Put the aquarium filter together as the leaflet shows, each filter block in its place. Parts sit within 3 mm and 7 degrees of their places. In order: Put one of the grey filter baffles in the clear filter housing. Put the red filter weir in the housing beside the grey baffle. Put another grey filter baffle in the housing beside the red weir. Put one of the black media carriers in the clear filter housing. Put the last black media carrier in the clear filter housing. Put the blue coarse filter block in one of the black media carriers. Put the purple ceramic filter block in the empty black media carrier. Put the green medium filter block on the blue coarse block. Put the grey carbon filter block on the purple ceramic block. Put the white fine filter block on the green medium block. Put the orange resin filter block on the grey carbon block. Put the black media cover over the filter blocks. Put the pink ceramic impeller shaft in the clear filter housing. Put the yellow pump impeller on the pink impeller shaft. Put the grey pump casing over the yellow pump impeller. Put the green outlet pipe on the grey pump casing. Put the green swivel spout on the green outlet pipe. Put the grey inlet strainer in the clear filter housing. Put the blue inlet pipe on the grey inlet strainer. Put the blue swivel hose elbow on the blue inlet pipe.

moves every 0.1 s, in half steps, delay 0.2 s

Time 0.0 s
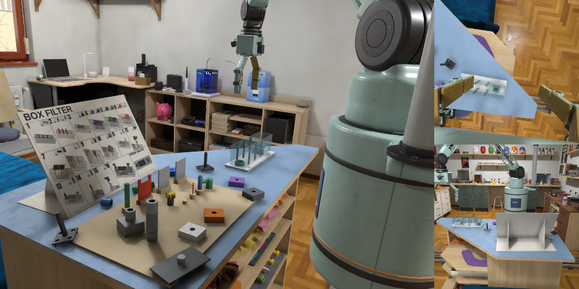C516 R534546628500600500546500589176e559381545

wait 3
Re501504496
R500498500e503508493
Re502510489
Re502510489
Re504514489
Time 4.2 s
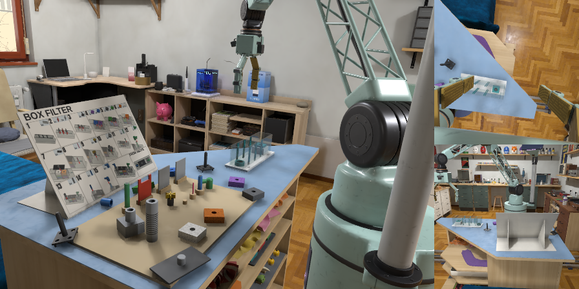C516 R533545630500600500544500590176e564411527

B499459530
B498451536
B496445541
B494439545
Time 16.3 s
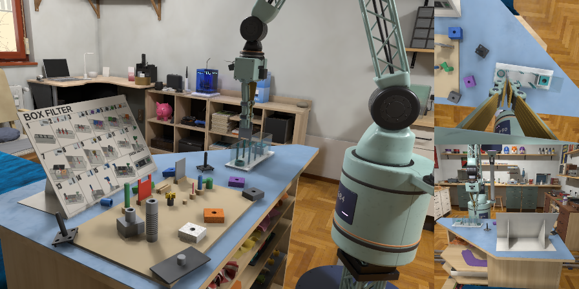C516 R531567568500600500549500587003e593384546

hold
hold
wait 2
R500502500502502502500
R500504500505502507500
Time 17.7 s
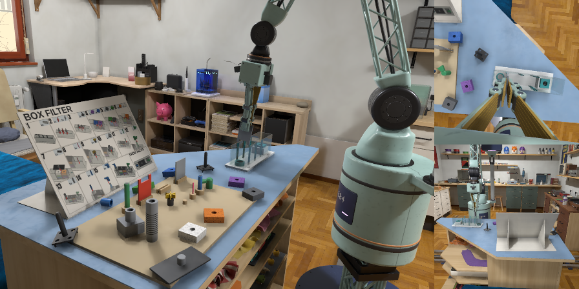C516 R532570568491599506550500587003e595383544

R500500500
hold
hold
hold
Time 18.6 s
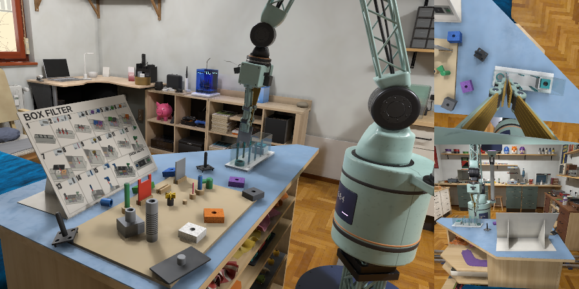C516 R532570568491599505550500587003e595383545

R498500500
R500506500
R500510500
R500500500
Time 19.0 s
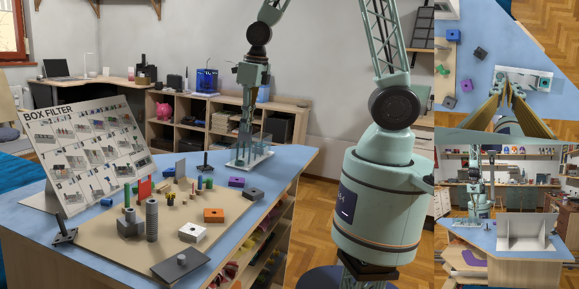C516 R532570568494600505550499587003e593384545

hold
hold
hold
R500500500500500500500
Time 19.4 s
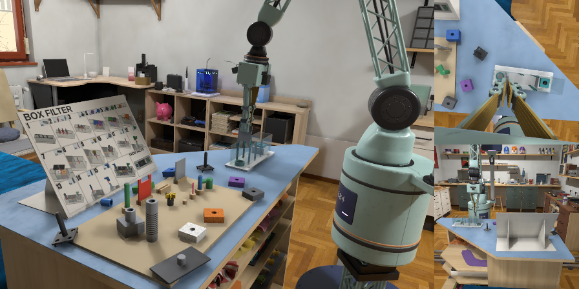C516 R531570568494600505550499587003e593384545

hold
R500498500
R500488500
R500480500
R500476498498498498500
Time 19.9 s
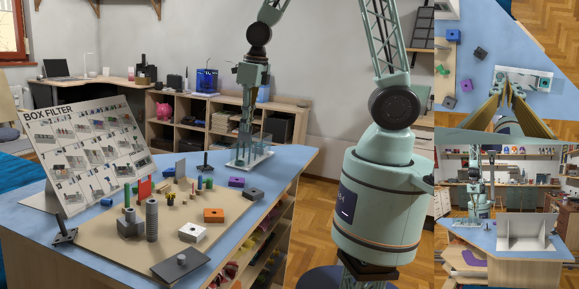C516 R531569568494600505550499587003e594384545

R497482496496498499500
R498490498
hold
hold
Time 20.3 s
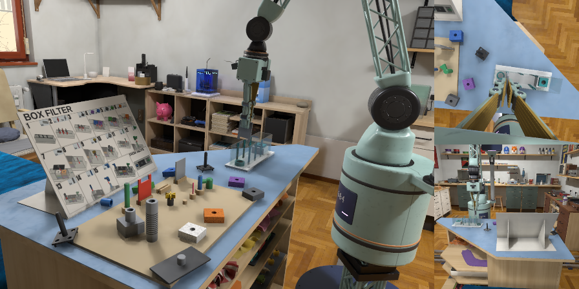C516 R531565567495600503549500587003e597383544

hold
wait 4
R502504502
R502508502502502500500
R502512502
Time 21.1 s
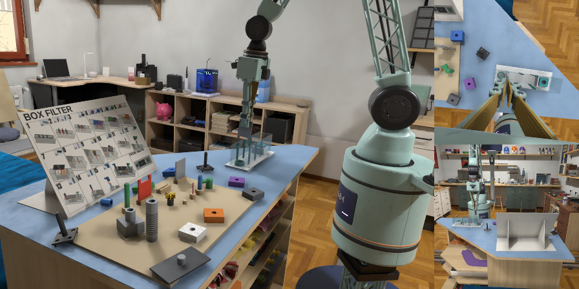C516 R531566567495600503549500587003e597383544

R502510500
R500510502
R500510500
R500512500
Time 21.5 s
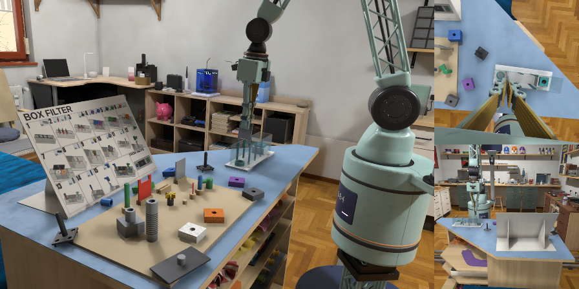C516 R532568568495600504550499587003e595383545

R500512500
R500510500
R500510500
R500500500
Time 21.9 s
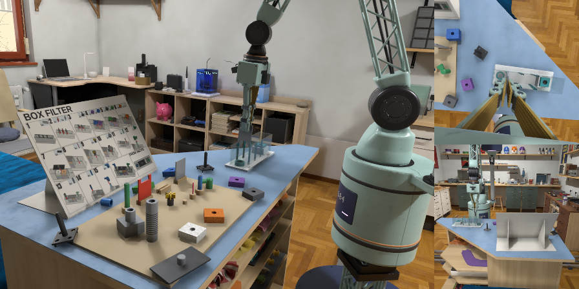C516 R532570568495600504550499587003e593384545

hold
hold
hold
hold
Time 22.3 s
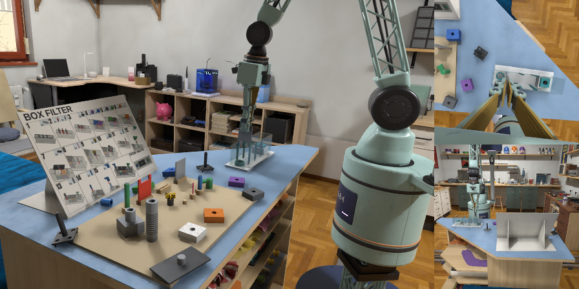C516 R532570568495600504550499587003e593384545

hold
hold
R498496502497500494500
R498494502494500491500
R496496503494498491500
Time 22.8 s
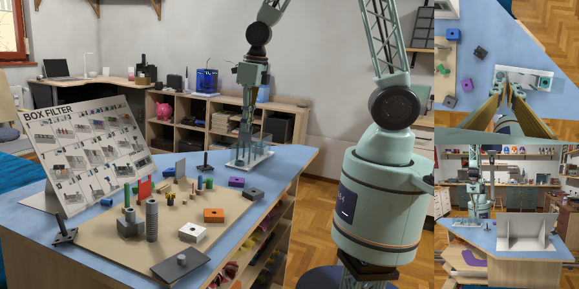C516 R532570568495600504550499587003e593384545

R498502500495498495500
R498506500
R500510500
R500510498
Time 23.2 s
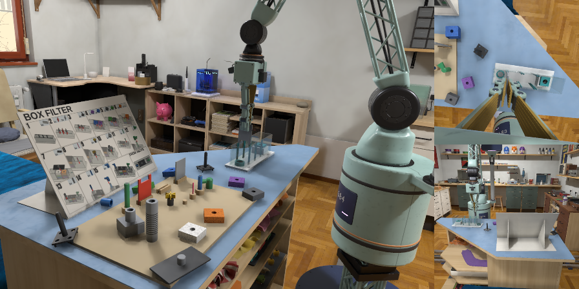C516 R531570568500600500549500587003e591385547

R500512500
R500510500
R500510500
hold
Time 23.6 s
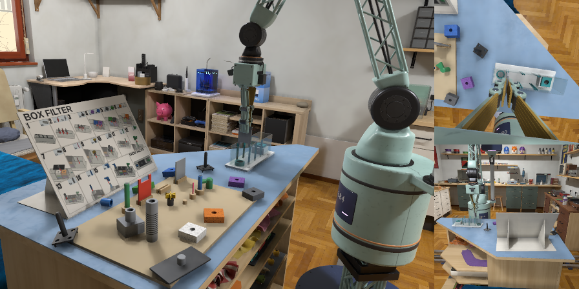C516 R531572568500600500549500587003e589386548

hold
hold
R500512500
R500526500
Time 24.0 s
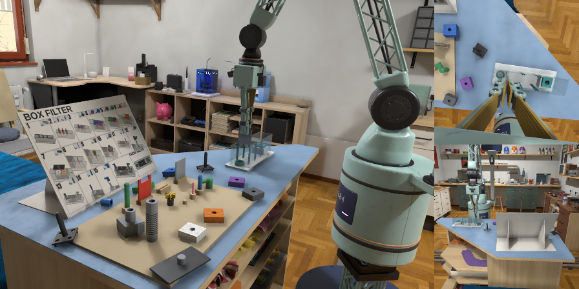C516 R531573568500600500549500587003e588386548

R500534500
R500532500
R500532500
R500534500
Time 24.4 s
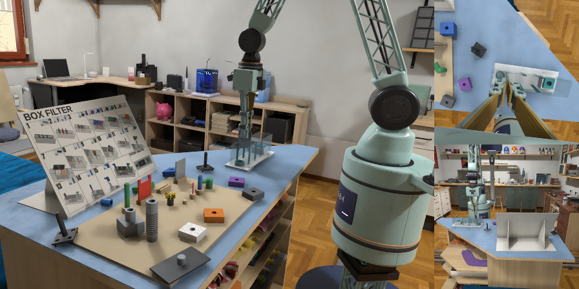C516 R531578568500600500549500587003e582389550

R500534500
R500532500
R500530500
R500522500
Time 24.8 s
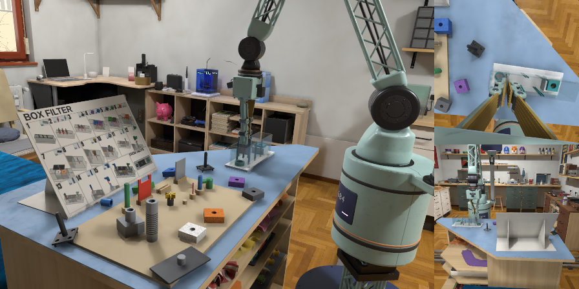C516 R531585568500600500549500587003e575393552

R500516500
R500512500
hold
hold
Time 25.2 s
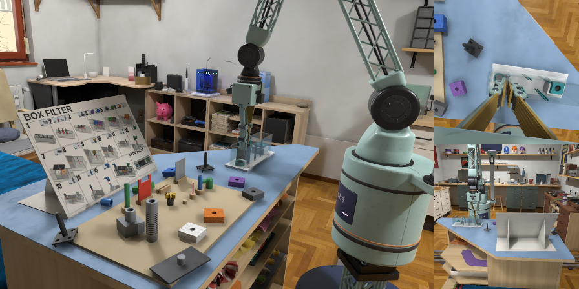C516 R531590568500600500549500587003e572395554

hold
hold
R500500500500500500518
hold
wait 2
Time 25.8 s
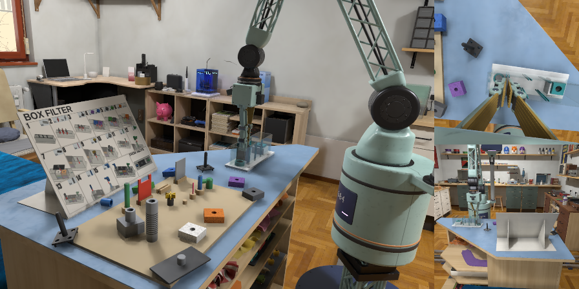C516 R531590568500600500549500587003e572395554

hold
hold
hold
hold
